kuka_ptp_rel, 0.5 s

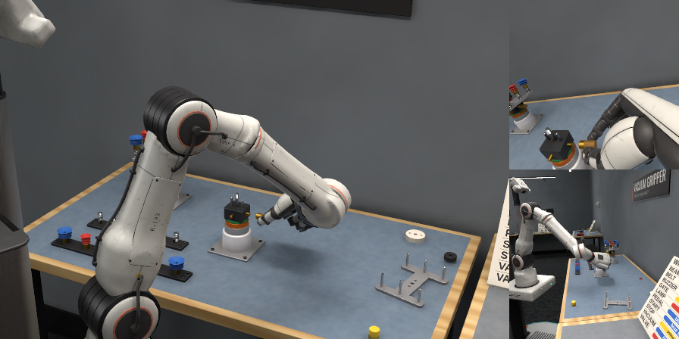R joints 7 16 116 57 67 -77, 579 186 107, -25 72 -64, 95 33 -1, 1, tips 21 51 176, 23 82 178, 9 65 89, -14 61 79, -32 59 72. Torso joints 405. Camera -455 -955 917, 60 69 -41, 76 -65 1

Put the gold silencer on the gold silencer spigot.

PTP_REL {A1 -0.28, A2 0.25, A3 0.75, A4 1.48, A5 0.58, A6 -1.45}
GRIP(0.0)
